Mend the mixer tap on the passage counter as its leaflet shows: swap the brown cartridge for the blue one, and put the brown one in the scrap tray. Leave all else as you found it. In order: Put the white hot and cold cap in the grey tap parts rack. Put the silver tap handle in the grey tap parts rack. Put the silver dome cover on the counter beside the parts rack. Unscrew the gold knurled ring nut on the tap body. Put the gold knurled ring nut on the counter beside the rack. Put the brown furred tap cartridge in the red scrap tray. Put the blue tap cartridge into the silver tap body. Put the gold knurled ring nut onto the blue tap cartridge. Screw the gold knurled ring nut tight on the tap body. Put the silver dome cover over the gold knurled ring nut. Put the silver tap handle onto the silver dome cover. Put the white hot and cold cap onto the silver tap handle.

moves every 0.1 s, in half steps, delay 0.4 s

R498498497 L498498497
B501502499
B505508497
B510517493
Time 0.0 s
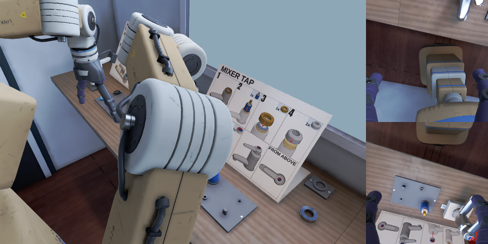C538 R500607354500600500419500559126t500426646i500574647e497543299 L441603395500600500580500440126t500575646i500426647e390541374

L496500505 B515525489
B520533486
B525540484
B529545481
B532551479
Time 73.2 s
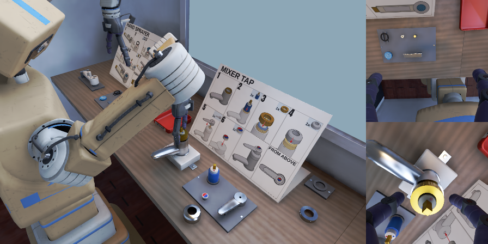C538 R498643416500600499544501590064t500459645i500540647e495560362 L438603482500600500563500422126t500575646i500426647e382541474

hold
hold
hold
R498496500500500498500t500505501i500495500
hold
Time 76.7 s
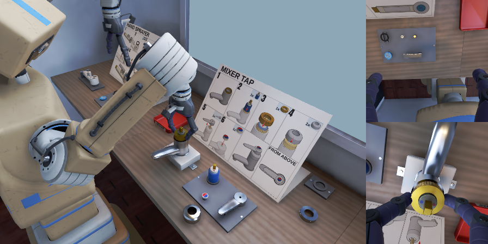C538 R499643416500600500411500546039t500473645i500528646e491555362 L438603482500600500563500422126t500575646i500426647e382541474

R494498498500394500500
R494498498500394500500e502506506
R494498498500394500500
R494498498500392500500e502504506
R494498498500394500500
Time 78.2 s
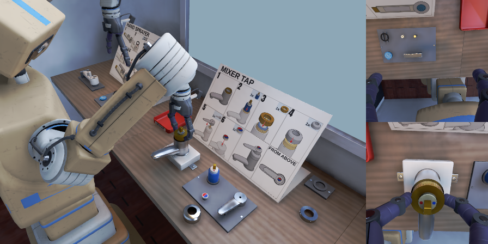C538 R498643416500600500577500436039t500473645i500528646e490554362 L438603482500600500563500422126t500575646i500426647e382541474

R496498498500442500500
R496498500500472500500
R498496500500490500500
R498494500
R496492500
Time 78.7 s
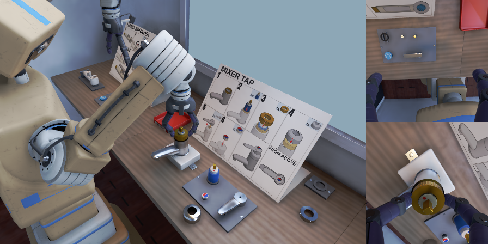C538 R498643416500600500599500516039t500473645i500529646e489553362 L438603482500600500563500422126t500575646i500426647e382541474

hold
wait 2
R496496500t500518494i500472490
R496498500t500499500i500499500
Rt500498500i500502500
R498498500500504502500t500496500i500503500
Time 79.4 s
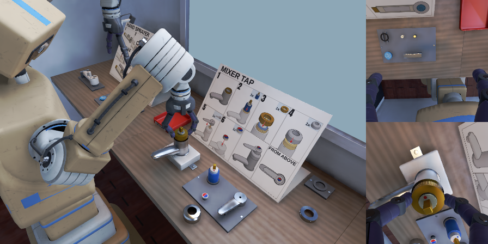C538 R498643416500600500597500524039t500473645i500529646e489553362 L438603482500600500563500422126t500575646i500426647e382541474

R498498498500524502500t500490500i500509500
R498498498500548500500t500488500i500511500
R498498500500574498500t500491501i500508500
R498498500500594500500t500497501i500503500
R498498500500604500500
R498498500500604500500i500499500
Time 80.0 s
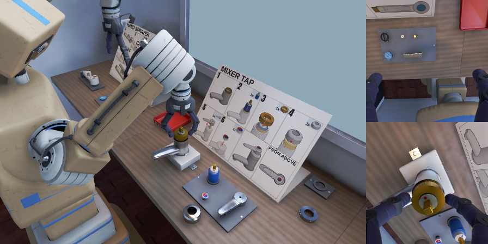C538 R498643416499600500600501507058t500463645i500537647e490554362 L438603482500600500563500422126t500575646i500426647e382541474

R498498498500606500500
R498496498500606500500e506510506
R496498498498606500500
R496498498500604500500
R498498500500606500500e502504504
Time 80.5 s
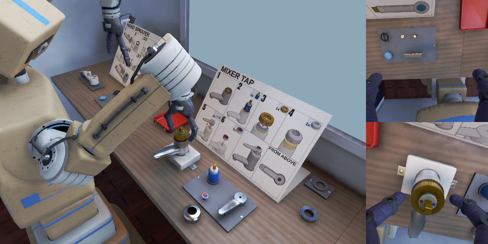C538 R498643416499600500565501424064t500460646i500540647e493558362 L438603482500600500563500422126t500575646i500426647e382541474

R498498498500606500500
R496496500500606500500e500502506
R496498498500606500500e496498506
R498498500500604500500
R498498500500604500500e498502506
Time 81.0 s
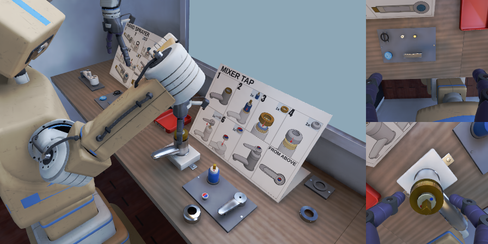C538 R498643416500600501474501403064t500460646i500540647e495559362 L438603482500600500563500422126t500575646i500426647e382541474

R498498500500604500500e496498508
R496496500500604500500
R496496500500608500500e500500506
R498498498500604500500
R498498498500606500500e500502506
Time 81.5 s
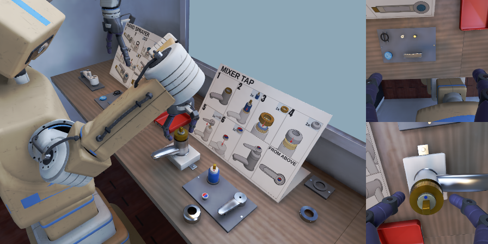C538 R498643416500600501406501467064t500460646i500540647e494559362 L438603482500600500563500422126t500575646i500426647e382541474

R498498498500606502500e496498504
R496496500500604500500
R496496498500604500500e500502504
R498498498500606500500e498500504
R498498500500604500500
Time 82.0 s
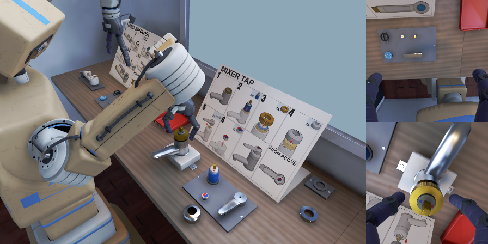C538 R498643416500600500421500561064t500460646i500540647e494559362 L438603482500600500563500422126t500575646i500426647e382541474

R498498500500608500500e500502504
R498498500500608500500
R498496500500604500500e504506504
R498498498500600500500e500502502
R498498498500582500500e496496502
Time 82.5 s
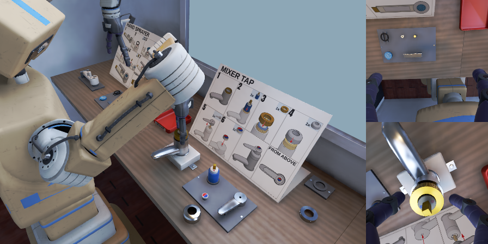C538 R498643416500600499505501600064t500460646i500540647e495559362 L438603482500600500563500422126t500575646i500426647e382541474

R496496500500556500500
R496496500500530500500
hold
R498498498500502498500
hold
